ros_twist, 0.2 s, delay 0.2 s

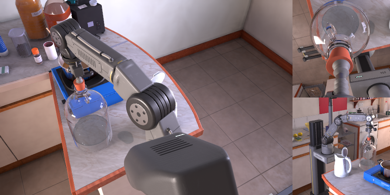R 581 141 347, 0 0 -100, 0 -100 0, 0. Base. Camera -134 239 996, 60 -31 -74, -46 -89 -1

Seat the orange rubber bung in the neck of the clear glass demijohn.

twist: {linear: {x: 0.000, y: 0.001, z: -0.024}, angular: {x: 0.00, y: 0.00, z: 0.00}}
gripper: {position: 0.000}
cmd_vel: {linear: {x: 0.000, y: 0.000}, angular: {z: 0.00}}
